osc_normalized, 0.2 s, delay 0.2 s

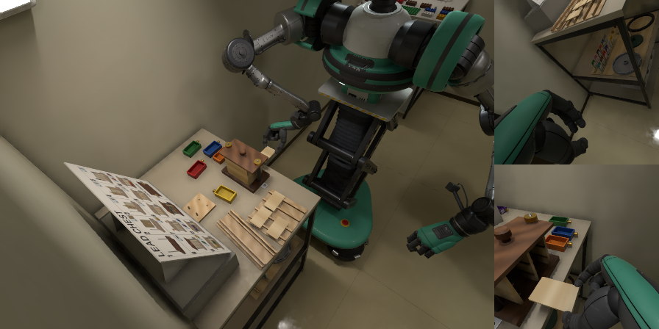R 303 -183 859, 57 3 -82, 5 -100 -1, 25, tips 14 19 124, 15 74 125, 7 45 63, -10 43 56, -22 42 51. L 306 409 805, 0 0 -100, -80 60 0, 13, tips 15 -33 124, 24 -61 125, 7 -61 125, -10 -40 66, -21 -39 60. Base. Camera 862 297 1672, -41 -48 -78, -67 74 -9

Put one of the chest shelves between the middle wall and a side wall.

[0.000, 0.000, 0.000, 0.000, 0.000, 0.000, 0.79, 0.000, 0.000, 0.000, 0.000, 0.000, 0.000, 0.000, 0.000, 0.000, 0.000, 0.000, 0.000, 0.000, 0.000, 0.000, 0.000, 0.000, 0.000, 0.000, 0.000, 0.000, 0.73, 0.000, 0.000, 0.000, 0.000, 0.000, 0.000, 0.000, 0.000, 0.000, 0.000, 0.000, 0.000, 0.000, 0.000, 0.000, 0.000, 0.000, 0.000]
